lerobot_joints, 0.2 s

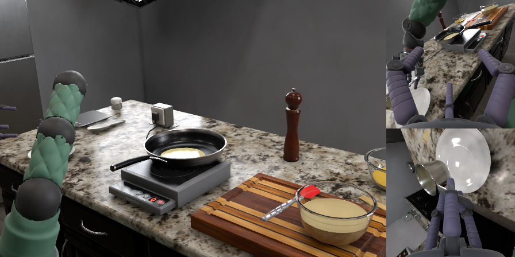R joints -5 44 4 72 14 30 7, 767 -61 126, 50 44 -75, -15 -81 -57, 27. L joints 6 21 22 88 67 80 59, 536 19 251, -3 -100 -7, -99 2 14, 102. Torso joints 206. Camera -1085 -532 784, 94 -5 -34, -7 -100 -3
{"right_j1.pos": -4.6, "right_j2.pos": 43.6, "right_j3.pos": 3.7, "right_j4.pos": 72.4, "right_j5.pos": 13.5, "right_j6.pos": 29.6, "right_j7.pos": 7.1, "right_grip.pos": 26, "left_j1.pos": 5.8, "left_j2.pos": 21.1, "left_j3.pos": 21.7, "left_j4.pos": 87.5, "left_j5.pos": 66.6, "left_j6.pos": 80.1, "left_j7.pos": 58.7, "left_grip.pos": 100, "t1.pos": 206.4}

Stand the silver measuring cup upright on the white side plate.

{"right_j1.pos": -3.6, "right_j2.pos": 45.9, "right_j3.pos": 5.5, "right_j4.pos": 72.1, "right_j5.pos": 17.4, "right_j6.pos": 26.0, "right_j7.pos": 2.4, "right_grip.pos": 0, "left_j1.pos": 5.8, "left_j2.pos": 21.1, "left_j3.pos": 21.7, "left_j4.pos": 87.5, "left_j5.pos": 66.6, "left_j6.pos": 80.2, "left_j7.pos": 58.7, "left_grip.pos": 100, "t1.pos": 206.5}
